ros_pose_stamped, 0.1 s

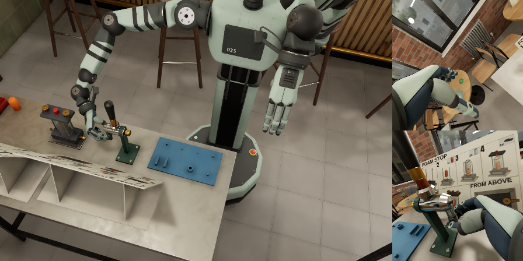R 462 -411 105, 8 91 -41, 100 -8 1, 15, tips 13 25 105, 20 53 106, 6 52 105, -8 36 47. L 551 113 552, 0 0 -100, -100 0 0, 81, tips 13 10 103, 18 -89 104, 3 -89 105, -11 -90 102. Base. Camera 1042 43 1126, -56 -12 -82, -27 96 4
right_pose: {position: {x: 0.4623, y: -0.4111, z: 0.1045}, orientation: {x: -0.617, y: -0.571, z: -0.400, w: 0.365}}
right_gripper: {position: 0.0146}
right_thumb: {thumb_x: 0.0132, thumb_y: 0.0251, thumb_z: 0.1046}
right_index: {index_x: 0.0204, index_y: 0.0528, index_z: 0.1059}
right_middle: {middle_x: 0.0055, middle_y: 0.0518, middle_z: 0.1047}
right_ring: {ring_x: -0.0083, ring_y: 0.0357, ring_z: 0.0473}
left_pose: {position: {x: 0.5514, y: 0.1129, z: 0.5515}, orientation: {x: 0.707, y: -0.707, z: -0.001, w: 0.000}}
left_gripper: {position: 0.0806}
left_thumb: {thumb_x: 0.0126, thumb_y: 0.0103, thumb_z: 0.1033}
left_index: {index_x: 0.0178, index_y: -0.0890, index_z: 0.1043}
left_middle: {middle_x: 0.0034, middle_y: -0.0895, middle_z: 0.1053}
left_ring: {ring_x: -0.0106, ring_y: -0.0901, ring_z: 0.1021}
base: {forward: 0.0000, left: 0.0000, turn_left: 0.000}

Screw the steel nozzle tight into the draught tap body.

right_pose: {position: {x: 0.4621, y: -0.4126, z: 0.1054}, orientation: {x: -0.639, y: -0.546, z: -0.415, w: 0.349}}
right_gripper: {position: 0.0152}
right_thumb: {thumb_x: 0.0132, thumb_y: 0.0251, thumb_z: 0.1045}
right_index: {index_x: 0.0201, index_y: 0.0531, index_z: 0.1059}
right_middle: {middle_x: 0.0056, middle_y: 0.0523, middle_z: 0.1047}
right_ring: {ring_x: -0.0082, ring_y: 0.0358, ring_z: 0.0473}
left_pose: {position: {x: 0.5512, y: 0.1125, z: 0.5516}, orientation: {x: 0.707, y: -0.707, z: -0.002, w: 0.001}}
